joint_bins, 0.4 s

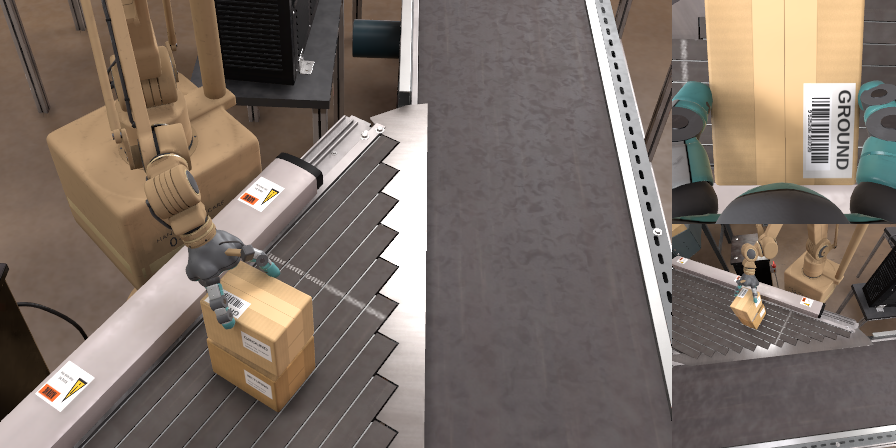R joints 24 17 137 20 67 76, 536 -151 219, 48 13 -87, -18 -96 -24, 114, tips 0 -73 121, 64 37 120, -47 27 123. Torso joints 180. Camera 1344 -604 1417, -51 43 -75, 65 76 -1

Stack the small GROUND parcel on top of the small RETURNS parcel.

128 133 134 128 128 128 190 128 128 128 128 128 128 127 128 128 128
